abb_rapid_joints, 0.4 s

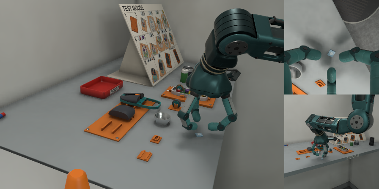R joints 14 -6 101 -40 -93 -95, 323 -131 23, 0 0 -100, 21 98 0, 36, tips 0 -31 138, 21 12 136, -21 12 136. Torso joints 813. Base. Camera 633 317 307, -31 -87 -38, -95 30 8
MoveAbsJ [13.6,-5.6,101.1,-39.8,-93.4,-94.7], vmax, fine, tool0;
g_MoveTo 36.0;
Set_thumb [0.0,-30.6,137.6];
Set_index [21.1,12.2,135.8];
Set_middle [-20.7,12.0,136.2];
Set_torso [812.8];
Set_base [0.0,0.0,0.0];

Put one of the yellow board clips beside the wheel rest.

MoveAbsJ [13.3,-6.1,100.3,-40.2,-91.9,-94.3], vmax, fine, tool0;
g_MoveTo 33.5;
Set_thumb [0.0,-24.8,136.6];
Set_index [21.4,12.8,136.7];
Set_middle [-21.0,12.7,136.6];
